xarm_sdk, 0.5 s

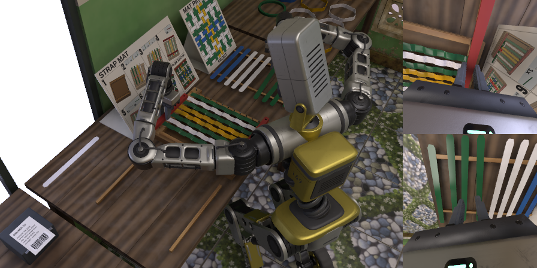R 446 -198 101, -1 0 -100, 71 70 0, 25. L 412 319 97, 0 1 -100, 88 48 0, 17. Base. Camera -579 691 1206, 58 -30 -76, -47 -89 0
right.set_servo_cartesian([446.4, -197.8, 100.9, -179.7, -0.3, 134.6])
right.set_gripper_position(193)
left.set_servo_cartesian([412.5, 318.6, 97.1, 179.9, -0.3, 118.7])
left.set_gripper_position(132)
base.move(0.0, 0.0, 0.0)

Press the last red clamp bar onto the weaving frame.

right.set_servo_cartesian([446.2, -197.7, 101.3, -179.8, -0.3, 134.6])
left.set_servo_cartesian([458.9, 246.1, 95.5, 179.8, 0.0, 118.7])
left.set_gripper_position(0)
